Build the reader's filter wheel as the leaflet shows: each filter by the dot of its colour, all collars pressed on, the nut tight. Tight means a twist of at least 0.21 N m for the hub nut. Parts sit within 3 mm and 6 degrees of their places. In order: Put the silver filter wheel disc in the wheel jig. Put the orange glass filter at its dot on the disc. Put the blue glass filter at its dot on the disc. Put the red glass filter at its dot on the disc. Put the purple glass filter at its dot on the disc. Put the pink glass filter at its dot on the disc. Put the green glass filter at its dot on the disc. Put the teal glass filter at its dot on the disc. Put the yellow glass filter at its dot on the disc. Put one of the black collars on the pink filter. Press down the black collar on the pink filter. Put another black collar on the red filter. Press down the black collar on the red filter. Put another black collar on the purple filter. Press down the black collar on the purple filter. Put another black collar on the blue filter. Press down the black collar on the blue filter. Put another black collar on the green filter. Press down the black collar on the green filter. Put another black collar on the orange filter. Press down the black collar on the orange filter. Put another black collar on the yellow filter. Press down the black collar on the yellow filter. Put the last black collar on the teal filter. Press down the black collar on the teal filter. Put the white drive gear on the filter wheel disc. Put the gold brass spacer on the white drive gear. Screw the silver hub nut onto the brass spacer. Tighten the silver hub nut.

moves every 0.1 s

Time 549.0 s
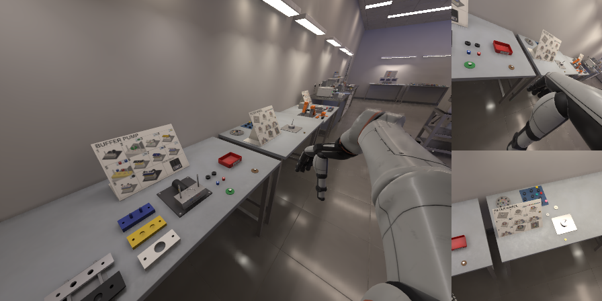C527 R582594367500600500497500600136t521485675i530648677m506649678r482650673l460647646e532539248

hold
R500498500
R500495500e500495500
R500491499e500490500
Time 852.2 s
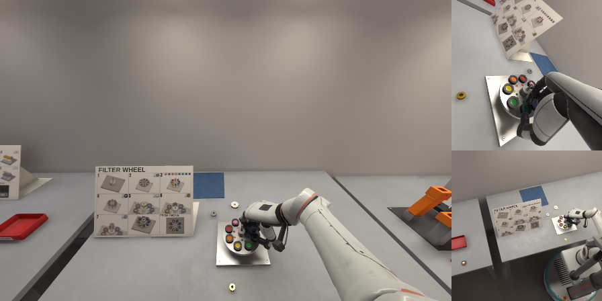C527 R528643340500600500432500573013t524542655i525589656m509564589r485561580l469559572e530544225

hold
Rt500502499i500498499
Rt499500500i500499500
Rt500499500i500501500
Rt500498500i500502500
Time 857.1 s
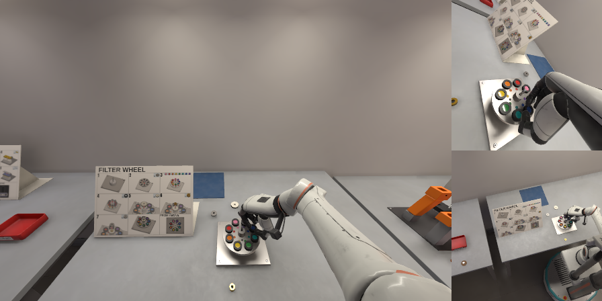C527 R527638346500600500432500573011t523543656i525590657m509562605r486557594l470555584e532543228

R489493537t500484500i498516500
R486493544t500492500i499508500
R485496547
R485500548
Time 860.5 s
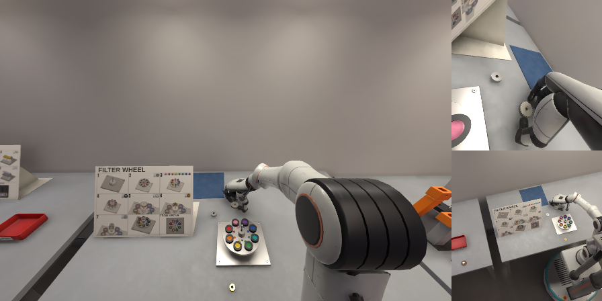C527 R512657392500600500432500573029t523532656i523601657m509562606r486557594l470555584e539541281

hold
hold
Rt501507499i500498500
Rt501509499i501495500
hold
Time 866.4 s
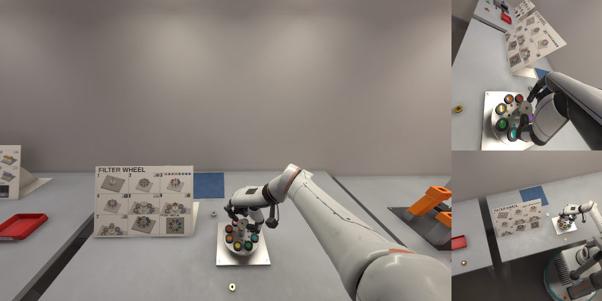C527 R516630345500600500418500557020t524538655i524596656m509563591r486560582l469559574e535542230

hold
hold
hold
R500504500
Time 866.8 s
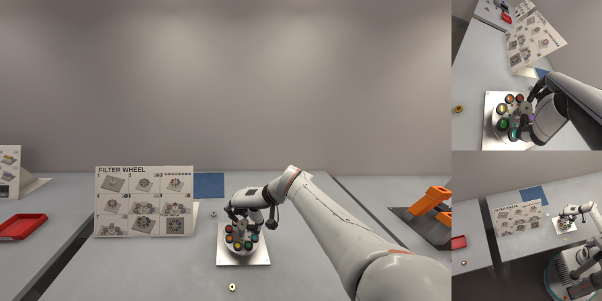C527 R516631345500600500418500557020t524538655i524596656m509563591r486560582l469559574e535542230

R500508500
R501510500
R501509500
R500510500
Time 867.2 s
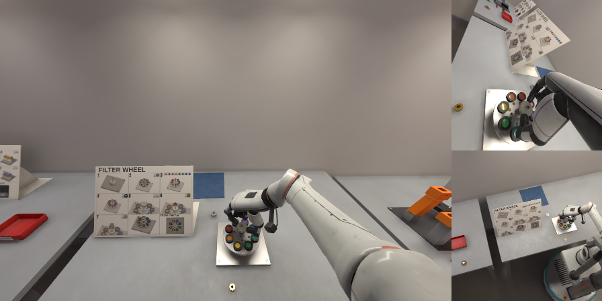C527 R516634345500600500418500557020t524538655i524596656m509563591r486560582l469559574e536542231

R500509500
R500506500
R501504500500500500500t500503499i500497499
Rt500501500i500499500
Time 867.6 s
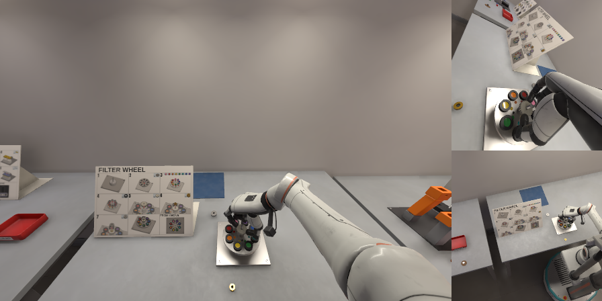C527 R516638345500600500418500557020t524538655i524596656m509563591r486560582l469559574e536542233

Rt500499500i500501500
Rt500498500i500501500
Rt500498500i500502500
Rt500497500i500502500
Rt500496500i500504500
Rt499497500m500499503r500499503l500499502
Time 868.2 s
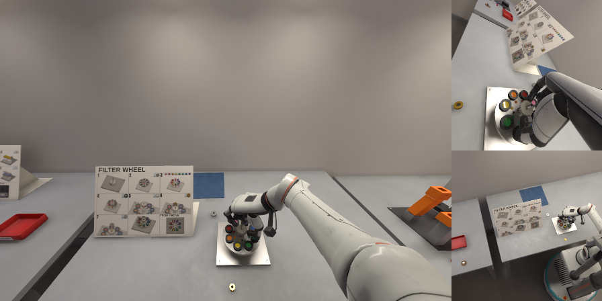C527 R516638345500600500418500557026t524534655i524600657m509563591r486560582l469559574e536542233

Rt499498500i499502500m500499508r500500505l501497504
Rm500500509r500499506l501497505
Rm500500509r500500505l501497505
R500499500m500500506l501498504
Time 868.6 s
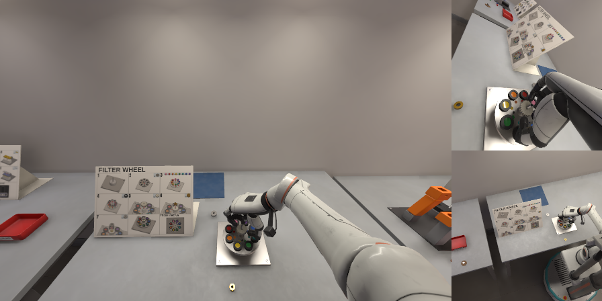C527 R516638345500600500418500557028t523532655i523601657m509562602r486559589l470555580e536542233

Rr500500503l500500502
Rm499500502r500500503l501500502
Rl500500502
Rr500499502l501500502
Rl500501502
R500499500t500505500i500498500r500498502
R500495499t501507500i501495500
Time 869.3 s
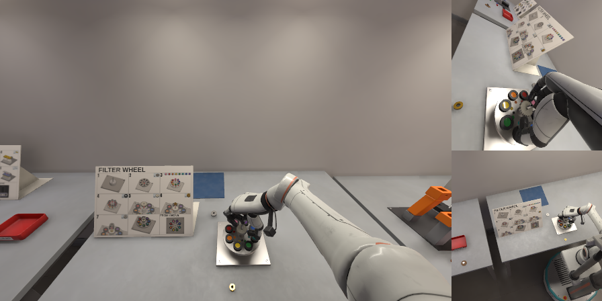C527 R516638345500600500418500557027t523533655i523601657m508562605r486558593l470555584e536542233

R500492498500498500500
R499489495500495500500i501495500
R498489491500492500500t500502500i500495500
R497492486500488500500
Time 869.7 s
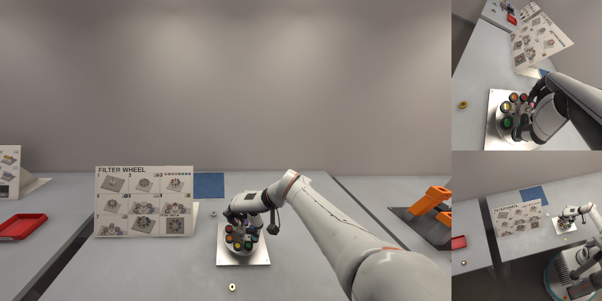C527 R515634343500600501414500552018t524540655i524595657m508562605r486557594l470555585e535542231

R496496483499485500500t500502500
R495499482499484500500t500501499i501496499r500500499l500500499
R495500481499483501500t500499500i500499500r500501500l501500500
R495503480499482500500t500500499i500497499
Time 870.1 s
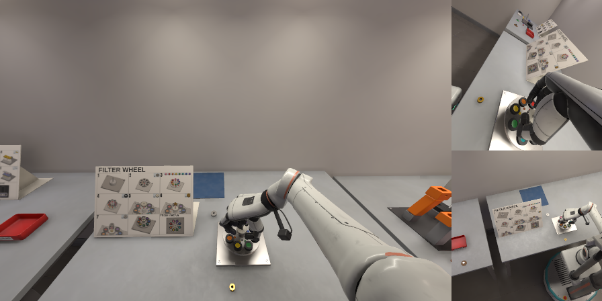C527 R513633335500600502404499529014t524541654i525592656m508562605r486557593l470555584e535542230

R495507480498482500500t500500501i499500500
R494511480498482500500t500501500
R494513480498482500500
R495515480499482500500
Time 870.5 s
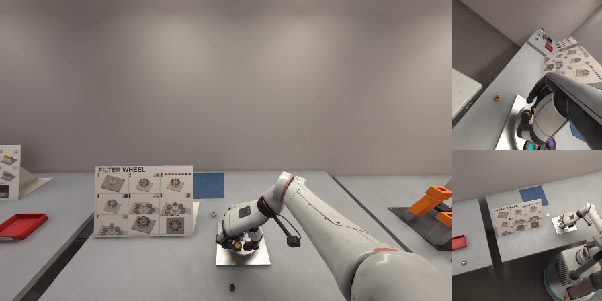C527 R511636327500600501400500505014t524541655i524592657m508562605r486557594l470555585e537542231

R495517480499483501500
R494518480498483501500
R495518480498482500500
R495517480499482500500
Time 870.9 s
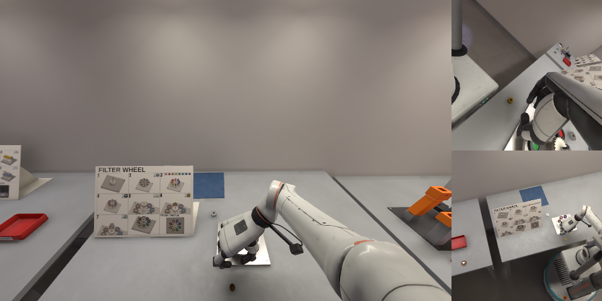C527 R508645317500600501403500475014t524541655i524592657m508562605r486557594l470555585e538541234

R495515480499483500500
R496514482499485500500
R496512485499487501500
R497508489499490501500
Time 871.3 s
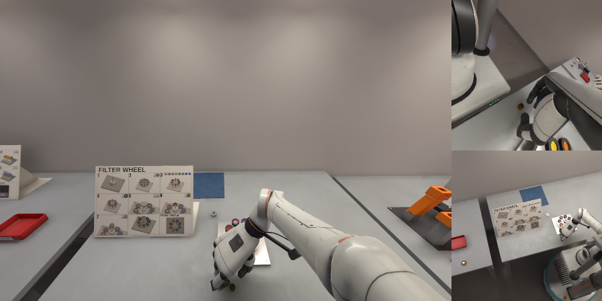C527 R506651309500600501412500453014t524541655i524592657m508562605r486557594l470555585e540540237

R498505493499494500500
R500502497
R501500499
hold
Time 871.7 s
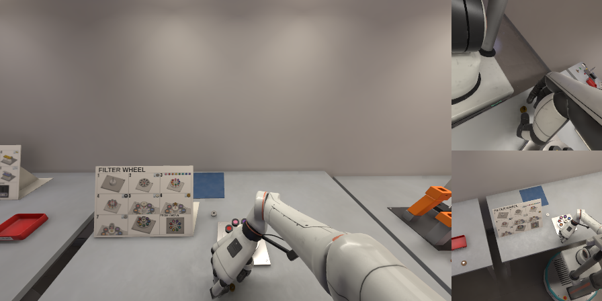C527 R506652307500600500414500448014t524541655i524592657m508562605r486557594l470555585e540540238

hold
hold
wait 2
R498501499
R496501499
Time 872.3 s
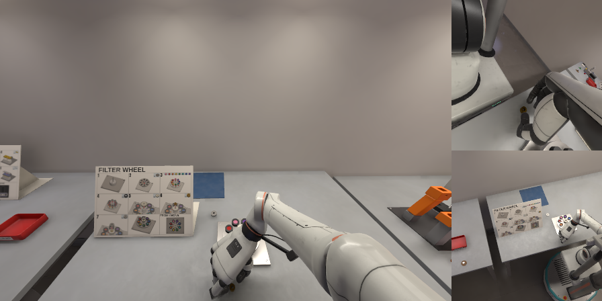C527 R505653307500600500414500448014t524541655i524592657m508562605r486557594l470555585e541540238

R497502499
R500503500
R501506500
R501507500
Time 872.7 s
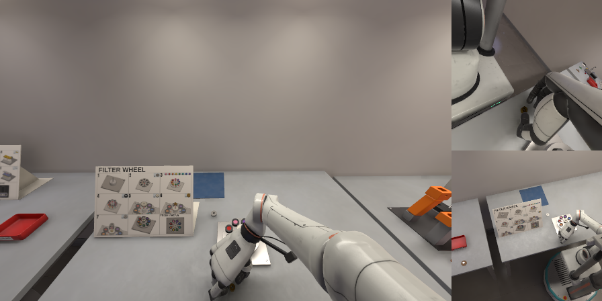C527 R504655307500600499414500448014t524541655i524592657m508562605r486557594l470555585e541540239

R500507500
R500506500
R501504500
R501502500
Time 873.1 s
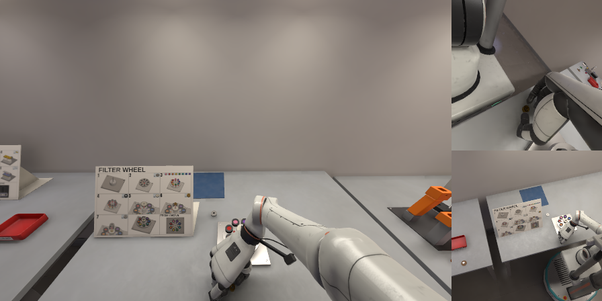C527 R504657307500600499414500448014t524541655i524592656m508562605r486557594l470555585e540540241

hold
Ri500500501
Rt500502500i500498501
Rt500505500i500496501
hold
R501501500501499500500i500496501
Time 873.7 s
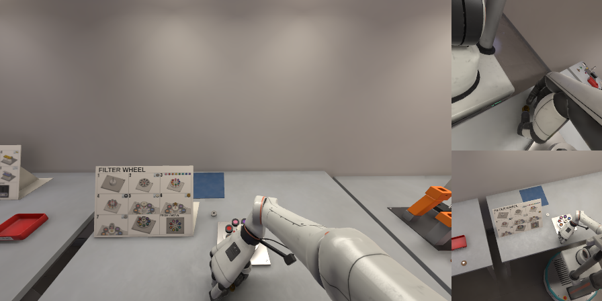C527 R504657307500600499414499449009t524545655i525589656m508562605r486557594l470555585e540539241

Rt500502500i500495500
Rt500502500
Rt500502500i500495500m500500501
Rt500503500i500496501
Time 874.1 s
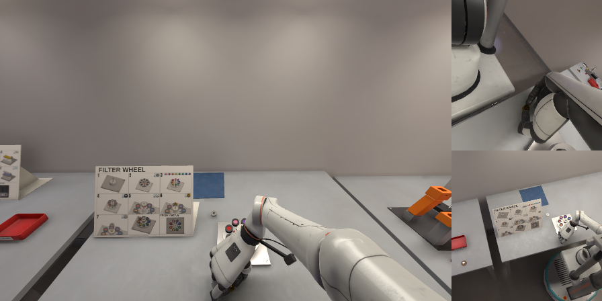C527 R504657307500600500415500448004t524548655i525585656m509562605r486557594l470555585e540540241

Rt500503500i500496501
Rt500499499i500500501
Rt500501499i500499499m500500499r500500498l500500499
Rt501502498i501497498m500500495r500500496l500500496
Rr500500496l501500496
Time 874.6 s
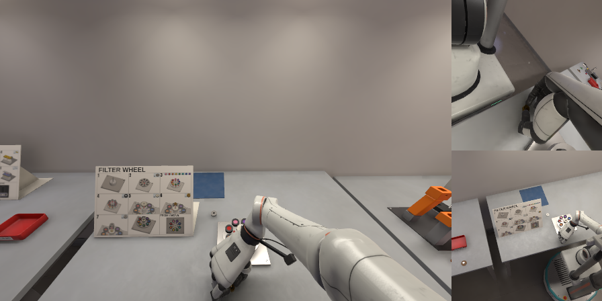C527 R504657307500600500415500448003t524548654i526583656m509562603r486557592l470555583e540540241

R501499500t500503499m500500495r500500496l501501496
R501496500t500503499i500498500m500500496r500500496l501501496
R500493500m500500496r500500496
R500492500m500500496r500501496l500501497
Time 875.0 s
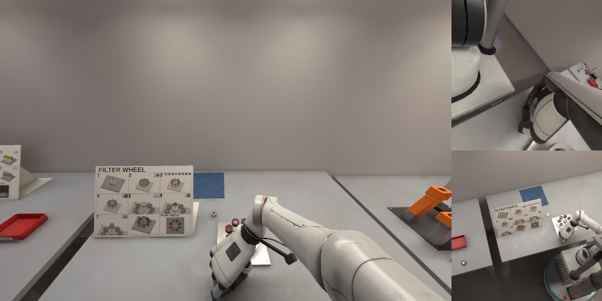C527 R504656307500600500415500448002t524549654i526583656m509562597r486557587l470556578e541540240

R501491500i500497499m500500496r499501496l500501497
R501492500
R500495500m500501497r499501497l500501498
hold
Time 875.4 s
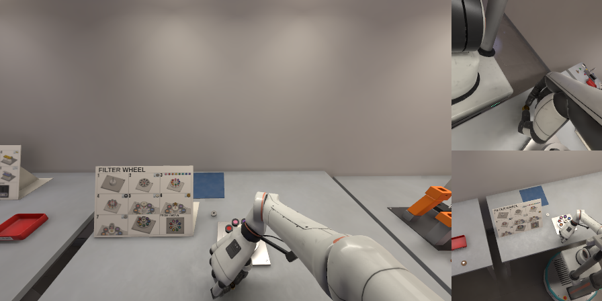C527 R504653307500600501415500448002t524549654i526583656m509562593r486558583l470558575e541540238

hold
Rt501503500m500501499r500502499
R501499501
R502492505500502500500
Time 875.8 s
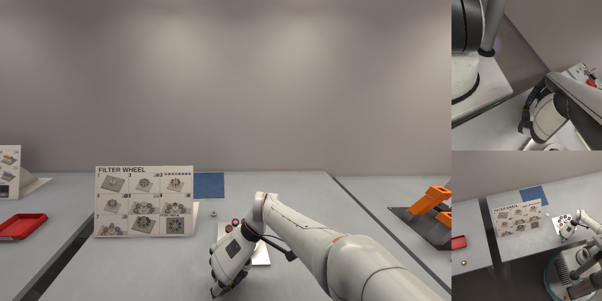C527 R504653307500600500415500448003t525549654i526583656m509563591r486560582l469558574e541540238

R504483512500505500500
R507474522500508500500
R509469530499510500500
R511467537499513500500
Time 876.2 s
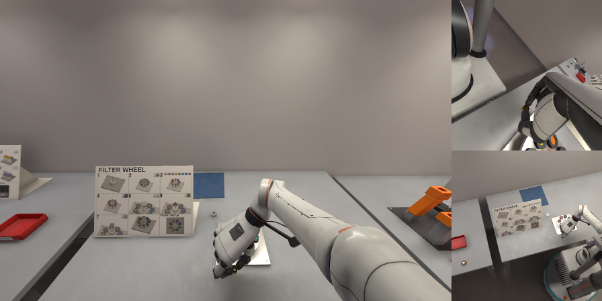C527 R507642316499600500409499458003t525549655i526583656m509564591r486560581l469558574e539540239

R512469540500514499500t500504498i501496498
R513471541500514499500
R513473541500515499500
R512483538501514499500
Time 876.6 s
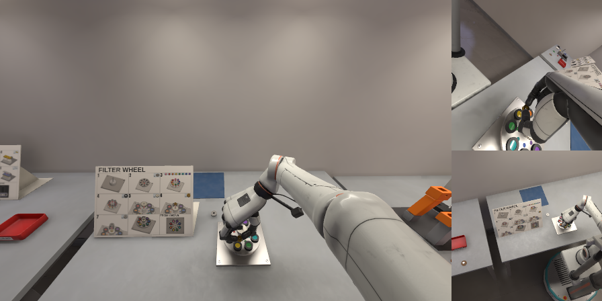C527 R512629333500600499402499478003t525549655i526583656m509564591r486560581l469558574e538539247

R510494534501512500500
R507501525501509500500
R505504515502505499500
R502503506502502499500
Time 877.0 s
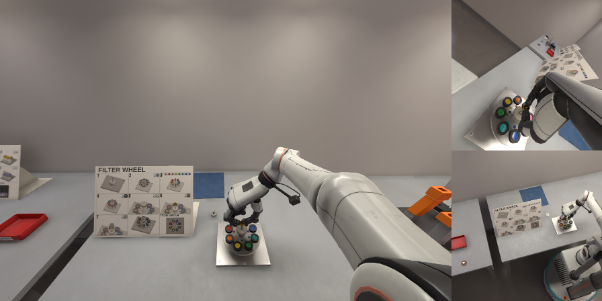C527 R515628345500600499400500492003t525549654i526583656m509564591r486560581l469558574e538538254

R500501501501501500500
hold
R501500499501500500500
hold
